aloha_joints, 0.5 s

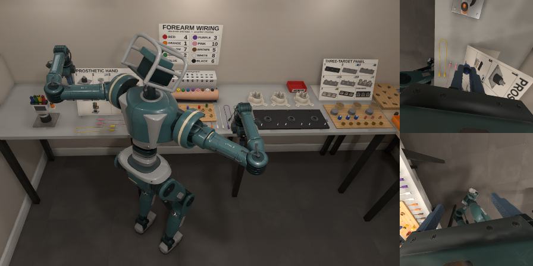R joints 109 91 -101 136 -85 96 -90, 290 -343 1023, 0 0 -100, -71 -70 0, 110. L joints 86 143 -77 99 -84 100 -92, 21 645 1062, 1 -1 -100, 76 65 0, 16. Torso joints 424. Base. Camera -728 -755 2120, 60 38 -71, 59 -81 6
[1.501, 2.494, -1.352, 1.736, -1.474, 1.737, -1.605, 0.14, 1.896, 1.590, -1.762, 2.367, -1.480, 1.670, -1.567, 1.00, 0.424, 0.000, 0.000, 0.000]

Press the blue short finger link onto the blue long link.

[1.490, 2.467, -1.383, 1.361, -1.532, 1.720, -1.943, 0.00, 1.895, 1.590, -1.764, 2.367, -1.482, 1.668, -1.567, 1.00, 0.424, 0.000, 0.000, 0.000]
